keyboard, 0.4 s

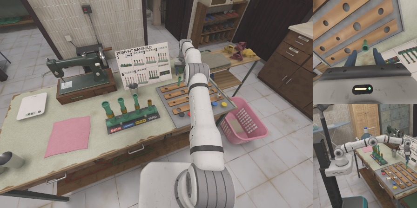R 184 663 817, 0 100 -1, -100 0 5, 49. Camera 805, 0 78 62, 100 0 0

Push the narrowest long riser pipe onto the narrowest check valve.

> f11 j1
